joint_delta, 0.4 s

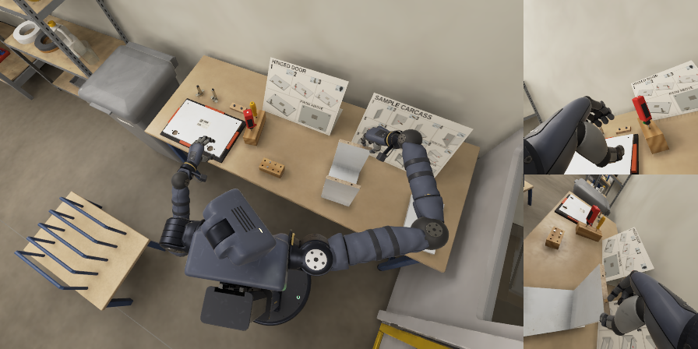R joints 114 75 -115 86 122 -58 -44, 544 -414 268, 5 2 -100, 69 72 5, 14, tips 15 26 125, 15 65 125, 7 44 74, -10 40 66, -22 39 60. L joints -5 20 16 137 38 -56 9, 493 263 243, 61 -31 -73, -78 -4 -63, 50, tips 15 -14 124, 21 -79 125, 4 -79 126, -13 -79 122, -28 -81 109. Torso joints 722. Base. Camera -47 -170 1282, 38 16 -91, 15 -98 -11

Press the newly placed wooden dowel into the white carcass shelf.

R473487485483501505487505t500500500i501509502m500500500r500500500l500501500 L512498490495490493504501t500501500i500500500m500500500r500501500l500500500 T499 B500500500
